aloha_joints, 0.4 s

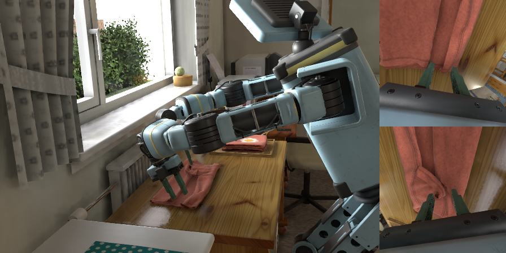R joints 105 1 -93 43 91 -96 -65, 570 -70 52, -30 -10 -95, 90 28 -32, 39. L joints 104 27 -94 69 99 -95 -49, 514 196 46, -43 0 -90, -90 1 43, 37. Torso joints 396. Base. Camera 123 1335 586, 28 -93 -25, -96 -27 -5
[1.816, 0.477, -1.645, 1.205, 1.736, -1.655, -0.850, 0.34, 1.836, 0.021, -1.628, 0.747, 1.593, -1.669, -1.139, 0.35, 0.396, 0.000, 0.000, 0.000]

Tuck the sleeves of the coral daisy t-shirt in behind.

[1.888, 0.604, -1.630, 1.499, 1.630, -1.549, -0.682, 0.34, 1.905, 0.238, -1.627, 1.169, 1.581, -1.551, -0.796, 0.36, 0.396, 0.000, 0.000, 0.000]
